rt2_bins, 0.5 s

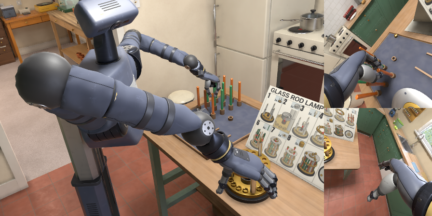R 413 -372 340, 0 0 -100, 100 0 0, 96, tips 15 -12 123, 21 106 124, 4 106 125, -13 107 122, -28 104 102. L 433 487 151, 0 0 -100, -97 -26 0, 6, tips 15 -35 124, 24 -55 125, 7 -56 126, -10 -40 61, -21 -40 55. Base. Camera 287 -917 892, -8 87 -49, 99 3 -11

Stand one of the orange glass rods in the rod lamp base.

0 128 128 128 128 128 128 0 128 128 128 128 128 128 128 128 128 128 128 128 128 128 128 127 129 149 128 128 128 255 128 128 128 128 128 128 128 128 128 128 127 125 128 127 126 128 128 128
